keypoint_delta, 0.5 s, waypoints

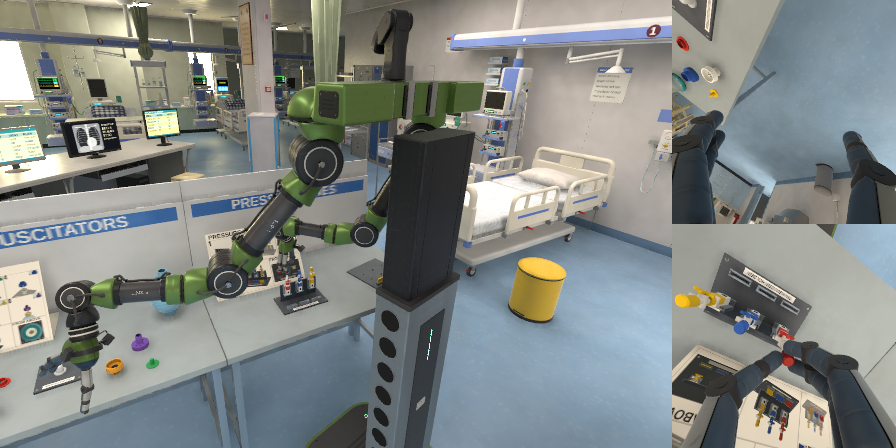R -192 785 1340, -3 100 -7, -43 -8 -90, 1, tips 0 -9 144, 12 8 146, -12 11 146. L -646 731 659, -45 88 -17, 82 34 -46, 126, tips 0 75 145, 12 -73 147, -12 -73 147. Base. Camera 1717, 1 39 92, 100 -2 0

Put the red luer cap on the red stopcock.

R500502500498499496502499504t500503499i500498499m500495498 L500500500i500499500m500499500 B500500500
